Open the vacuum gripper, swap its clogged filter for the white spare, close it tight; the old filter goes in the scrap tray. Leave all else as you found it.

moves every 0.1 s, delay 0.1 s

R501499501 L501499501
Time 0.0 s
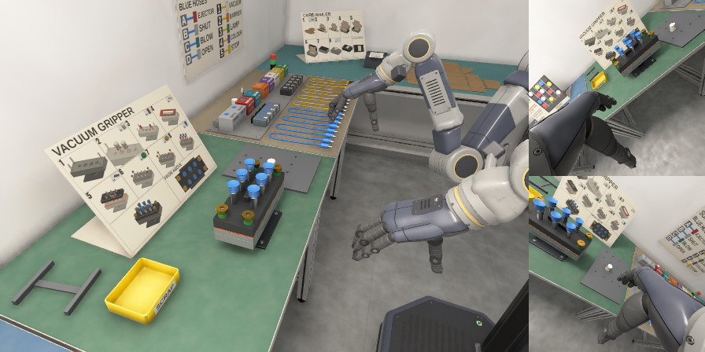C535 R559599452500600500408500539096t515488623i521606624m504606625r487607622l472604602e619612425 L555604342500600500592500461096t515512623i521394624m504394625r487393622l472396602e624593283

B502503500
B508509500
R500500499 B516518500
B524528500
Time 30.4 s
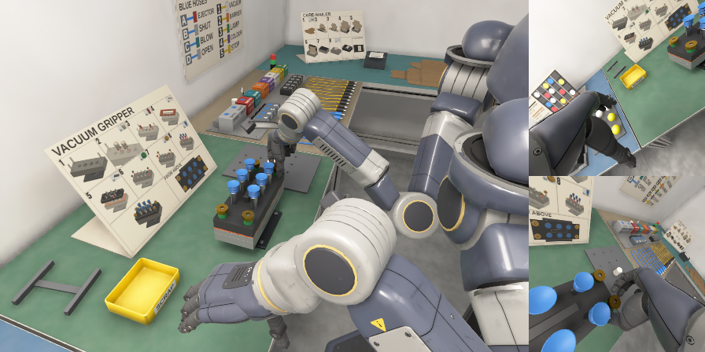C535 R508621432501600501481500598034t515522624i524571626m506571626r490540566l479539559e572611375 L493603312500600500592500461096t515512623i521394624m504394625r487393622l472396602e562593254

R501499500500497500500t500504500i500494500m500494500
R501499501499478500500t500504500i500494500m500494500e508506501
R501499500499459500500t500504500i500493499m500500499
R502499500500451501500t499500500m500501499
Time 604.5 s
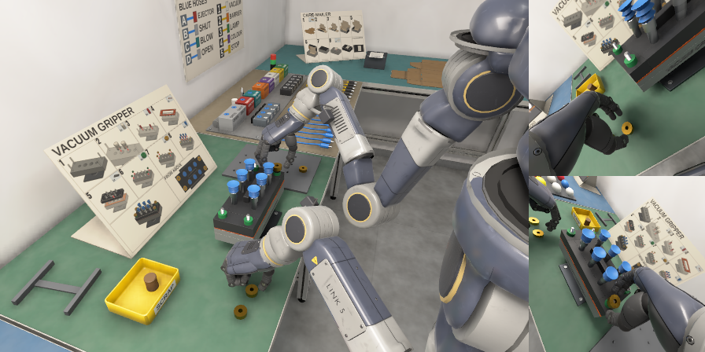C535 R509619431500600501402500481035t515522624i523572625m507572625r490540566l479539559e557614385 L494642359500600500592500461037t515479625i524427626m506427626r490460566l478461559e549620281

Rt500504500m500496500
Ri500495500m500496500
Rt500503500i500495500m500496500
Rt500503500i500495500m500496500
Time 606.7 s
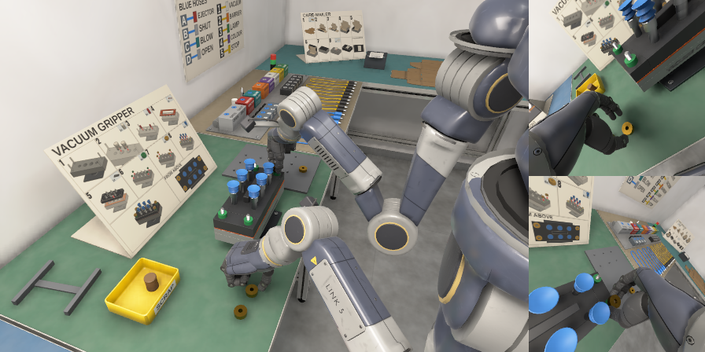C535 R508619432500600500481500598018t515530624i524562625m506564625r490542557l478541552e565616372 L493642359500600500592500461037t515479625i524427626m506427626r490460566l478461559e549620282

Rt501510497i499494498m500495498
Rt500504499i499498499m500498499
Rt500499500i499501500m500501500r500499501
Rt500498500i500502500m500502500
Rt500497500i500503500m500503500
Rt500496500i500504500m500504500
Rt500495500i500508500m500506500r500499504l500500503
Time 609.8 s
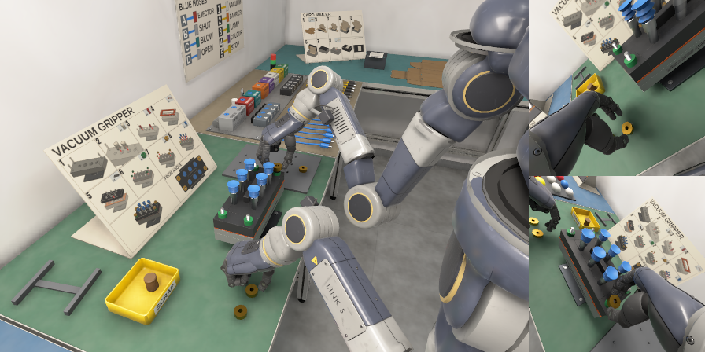C535 R509619431500600500402500481022t515528625i524563626m507565626r490540566l479539560e558614386 L494642359500600500592500461037t515479625i524427626m506427626r490460566l478461559e549620282

R501500499t500509497i499496498m499495497r500500499l500500499
Rt501517495i498493497m499492496r500500497l501500497
Rt502521493i498490497m500490496
R501499499500503500500r500500497l501501497
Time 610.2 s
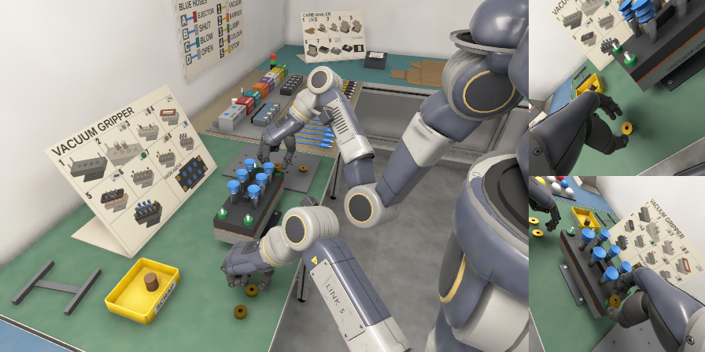C535 R509620431500600500402500481019t515529624i524562625m506563625r490540564l479539558e558614385 L494642359500600500592500461037t515479625i524427626m506427626r490460566l478461559e549620282

R501500499500522499500r500500497l501500497
R501500499500542499500r500500497l500500498e523509477
R501500499500549500500r500500497l500500498
R501500499500551500500
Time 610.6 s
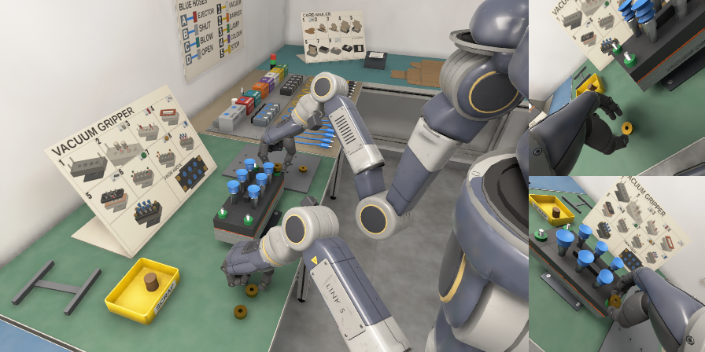C535 R508620431501600500403501523018t515530624i523562625m507564625r490540561l479539555e563616380 L494642359500600500592500461037t515479625i524427626m506427626r490460566l478461559e549620282

R501500499501551500500t502519494r500501497l500501498
R501500499501551500500
R501500499500551500500
R501500499500548500500r499501499l500501499
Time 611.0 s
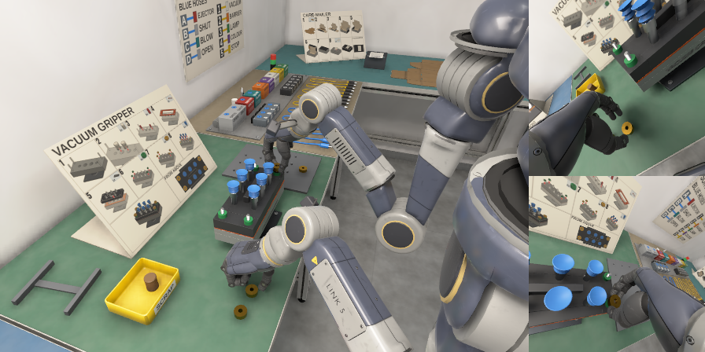C535 R508620432500600500447500585018t515530624i524562625m507564625r490541558l479540552e571618375 L494642359500600500592500461037t515479625i524427626m506427626r490460566l478461559e549620282

R501500499500530500500
R501499499500510499500
Rm499489496r500501499l500501499
R501500499500500500500
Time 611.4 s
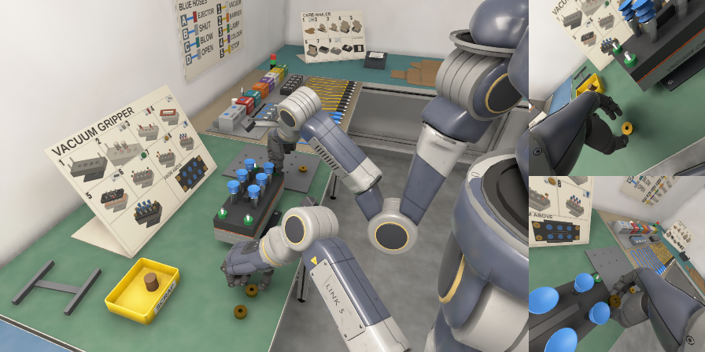C535 R508620432500600500481500598018t515530624i524562625m507564625r490542557l478541552e565616372 L493642359500600500592500461037t515479625i524427626m506427626r490460566l478461559e549620282

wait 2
Rt501514496i499492498m500492497
Rt500505499i500497499m500497499
Rt500499500i500501500m500501500
Rt500498500i500502500m500502500
Rt500497500i499503500m500503500
Rt500496500i499504500m500504500
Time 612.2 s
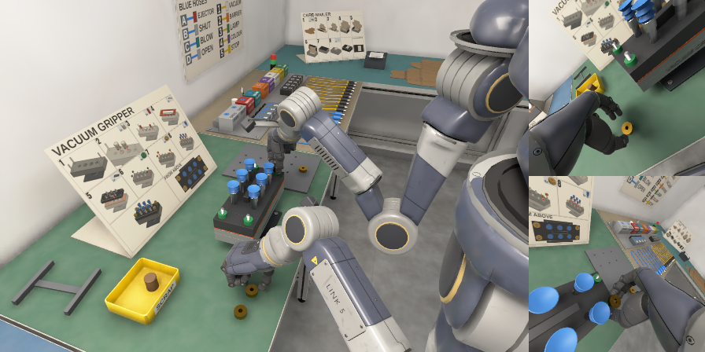C535 R508620432500600500481500598022t515528624i524564626m506565626r490542556l478542551e565616372 L494642359500600500592500461037t515479625i524427626m506427626r490460566l478461559e549620281

Rt500495500i500509500m500507500r500500503l500498503
R501499500t500496500i500506500m500505500r500499504l500499503
Rr500498507l501498505
Rl501499503
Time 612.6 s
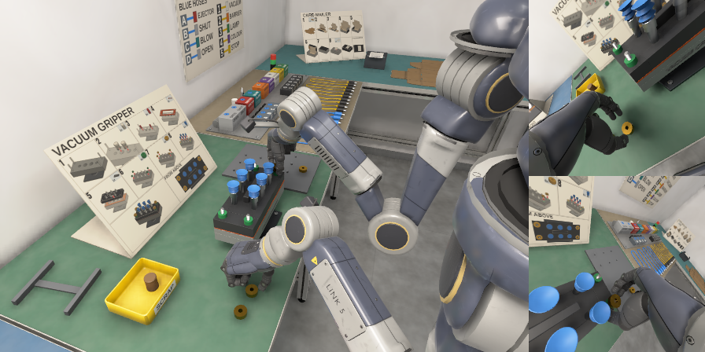C535 R508620432500600500481500598034t515523624i524572626m506572626r490542559l478541553e565616372 L494642359500600500592500461037t515479625i524427626m506427626r490460566l478461559e549620282

R501499499500496500500r500499505l500500502
R501500499500478500500r500500502l500500502
R501500500500459500500r500500502
R502499500500451500500l500500502
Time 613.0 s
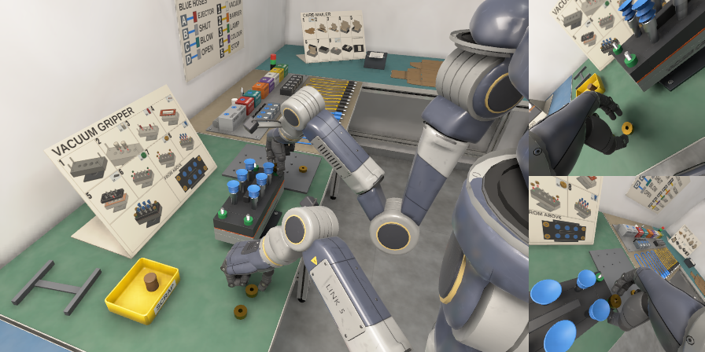C535 R508620431501600500467500594035t515522624i523572626m506573626r490540565l478540557e568617373 L493642358500600500592500461037t515479625i524427626m506427626r490460566l478461559e549620282

R501498500500449501500
R500499500500449501500l500500501e487497507
R500499499500449501500l501499501
R500498499500448501500
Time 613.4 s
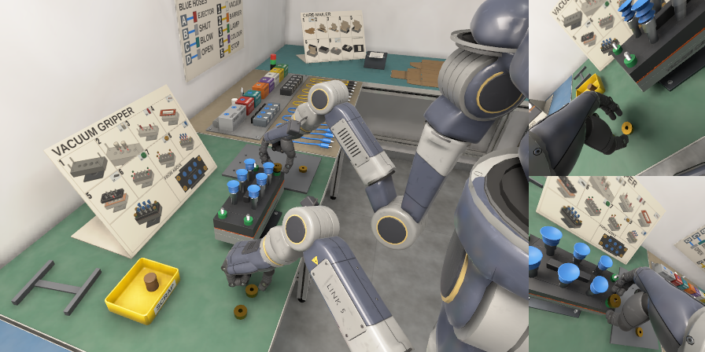C535 R509620431501600500411501545035t515522624i523572626m506573626r490540566l478540559e569618377 L494642359500600500592500461037t515479625i524427626m506427626r490460566l478461559e549620282

R501498500500452501500
R501498500500471501500
R501499500500490500500
hold
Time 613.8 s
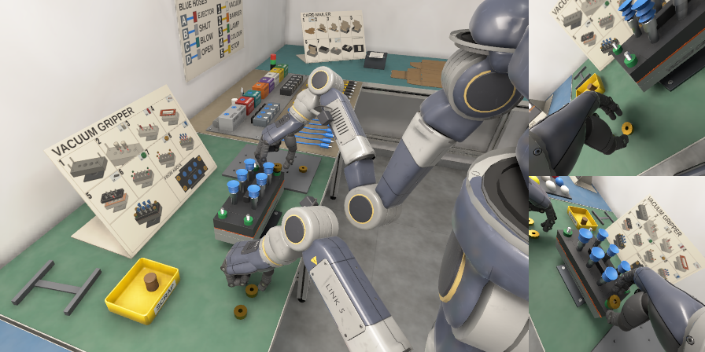C535 R508619431499600500402500482035t515522624i523572626m506573626r490540566l479539559e558614385 L493642359500600500592500461037t515479625i524427626m506427626r490460566l478461559e549620281

R501499499
hold
hold
Rt500504501i500494500m500494500
Rt500504501
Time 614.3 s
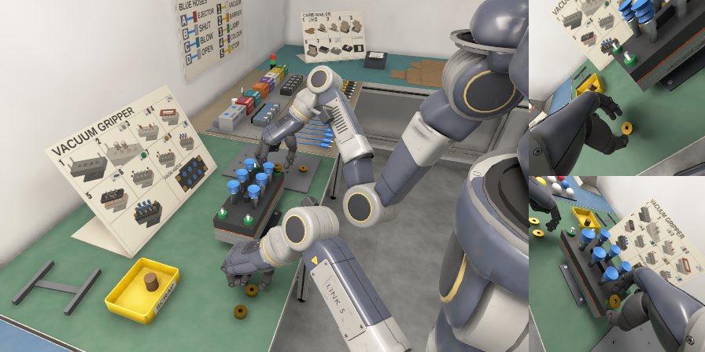C535 R509619431500600500402500481035t515522624i523572626m506573626r490540566l479539559e557614385 L494642359500600500592500461037t515479625i524427626m506427626r490460566l478461559e549620281

Rt500505500i500494500m500494500
Rt500507500i500494500m500494500
Ri500494500m500494500
Rt500500499i500494500m500496500
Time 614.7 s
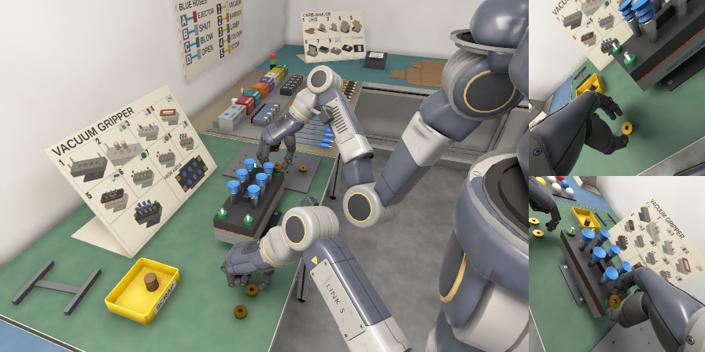C535 R509619431500600500402500481023t515527625i523564626m506565626r490540566l479539559e557614385 L494642359500600500592500461037t515479625i524427626m506427626r490460566l478461559e549620281

R501500499500512500500t501506498i500497499m500496498
R501500499500533500500t501515495i499494497m500493496r500500498l500500498
R502500499500546500500t502523493i498492496m499491495r500500497
R502500499500550500500t503522493i498491497m499490496r500500497l501500497
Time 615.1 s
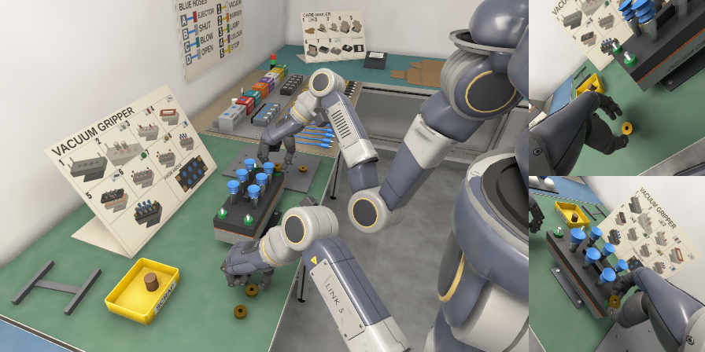C535 R508620431500600500400500505019t514528624i524562625m506563626r490540566l479539559e562616382 L493642359500600500592500461037t515479625i524427626m506427626r490460566l478461559e549620281

R501499499501551500500r500500497
R500499499501551500500r500500497l501501498
R500500500500551500500t503519494r500500497l500500498e494498488
R501500500500552500500i498489497r500500497l500500498
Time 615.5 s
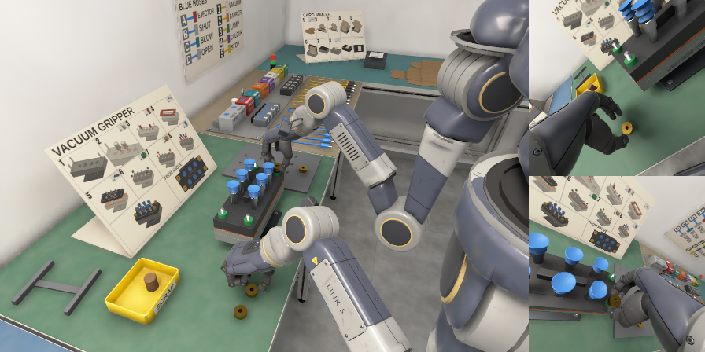C535 R508620431500600500432500573018t514530624i524563625m506564626r490540562l479539556e572618375 L494642359500600500592500461037t515479625i524427626m506427626r490460566l478461559e549620281

R501500499500540500500
R501499499500519500500r500501497l500501498
hold
hold
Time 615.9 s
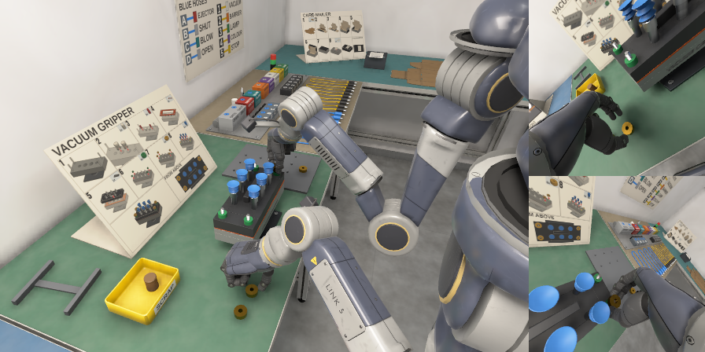C535 R508620432500600500481500598018t514530624i524562626m505563626r490540559l479540553e565616371 L493642359500600500592500461037t515479625i524427626m506427626r490460566l478461559e549620282

Rr500501499l500501499
hold
Rt502515496i499492497m500492497
Rt501505499i500497499m500497499
Rt500499500i500501500m500501500r500499500l500499501
Rt500498500i499502500m500502500
Rt500497500i499503500m500503500
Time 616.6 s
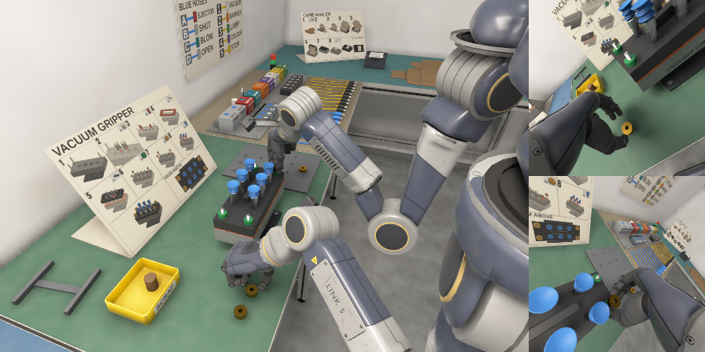C535 R508619432500600500481500598021t514528624i524564626m505565626r491541557l478541552e565616371 L494642359500600500592500461037t515479625i524427626m506427626r490460566l478461559e549620281

Rt500496500i500504500m500504500
Rt500494500i500509500m500507500r500500502l500500502
Ri500507500r500501505l500500503
Ri500503500m501503500r500500505
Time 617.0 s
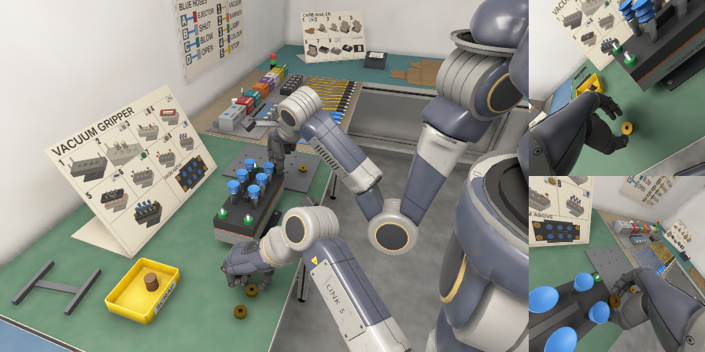C535 R508619431500600500481500598033t514523624i524571626m505571626r491540558l478540554e565616371 L494642359500600500592500461037t515479625i524427626m506427626r490460566l478461559e549620281

Rt501499500m501500499
R501500500500496500500r499500502l500500502
R501500500500478500500r500500502
R501500500500459500500r500500502
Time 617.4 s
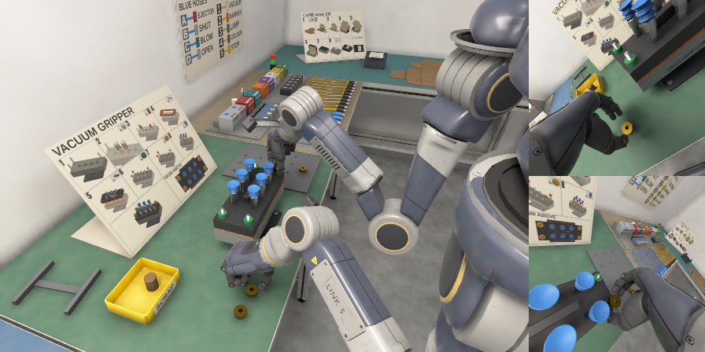C535 R508620431500600500474500597036t515522624i524572626m506572625r490540563l478540556e565616372 L493642358500600500592500461037t515479625i524427626m506427626r490460566l478461559e549620281

R501499500500451500500r500500502l500500502
R501499499500449500500r500500502l501499503
R501499499500449501500l501499502
R500499500500449501500
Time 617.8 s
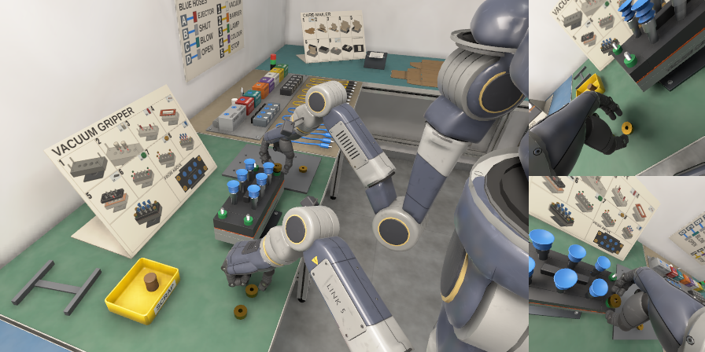C535 R509620431501600500416501554036t515522624i524572626m506572625r490540566l478539559e570618376 L494642359500600500592500461037t515479625i524427626m506427626r490460566l478461559e549620281

R501499500500448501500
R501498500500452501500e468488522
R501498500500471501500
R501499499500490501500
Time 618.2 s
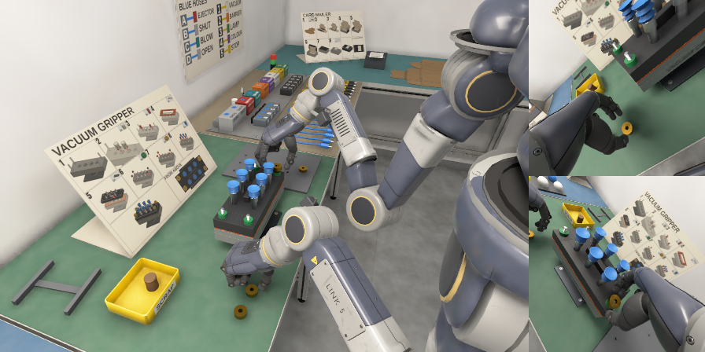C535 R508619432500600500401500485036t515522624i524572626m506572625r490540566l479539559e559614384 L493642359500600500592500461037t515479625i524427626m506427626r490460566l478461559e549620281

hold
R501499499
Rt500504500i500494499m500496500
Rt500505500
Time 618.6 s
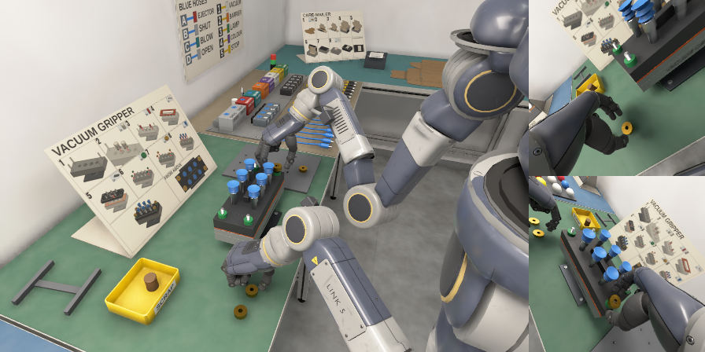C535 R509619431499600500402499481035t515522624i524572626m506572625r490540566l479539559e558614385 L494642359500600500592500461037t515479625i524427626m506427626r490460566l478461559e549620281

Ri500494500m500496500
Rt500504500i500496500m500496500
Rt500504500i500496500m500496500
Rt500504500i500495500m500496500
